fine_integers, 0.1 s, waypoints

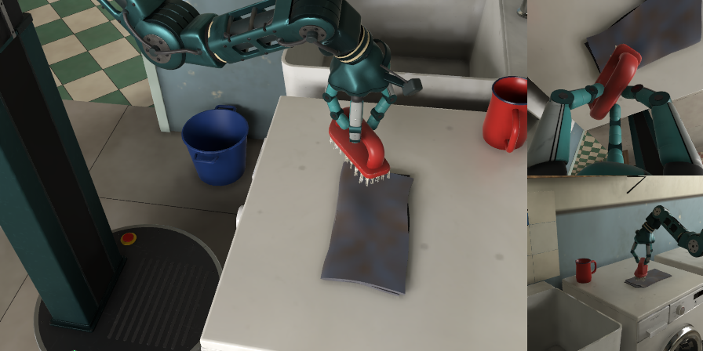R 605 -66 138, 0 0 -100, -84 -55 0, 28, tips 0 -28 153, 16 9 152, -18 10 151. Camera 672 -850 807, -20 68 -70, 97 22 -7
60483,-6571,13795,-27621,14954,90,2834,0,-2758,15293,1642,948,15184,-1807,1044,15066

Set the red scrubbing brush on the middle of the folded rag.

61961,-10309,13885,-25945,17786,-20,1328,0,-1486,14800,841,-153,14679,-1505,442,14867
